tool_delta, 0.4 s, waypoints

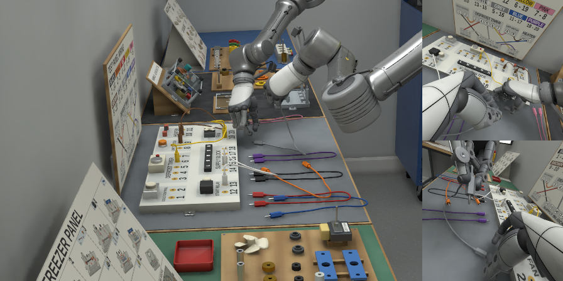R 87 696 1959, 23 97 -12, -45 0 -89, 12, tips 16 31 122, 18 71 124, 7 47 80, -11 43 71. L 149 574 1908, -7 67 74, 83 -37 42, 0, tips 17 -39 134, 17 -61 136, 7 -48 68, -11 -47 60. Base. Camera 734, -2 34 94, 100 5 0

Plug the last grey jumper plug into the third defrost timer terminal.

R500500535499500505501t500500500i500500500m500500500r500500500 L500500500t505464482i508537479m500500500r500500500 B500500500
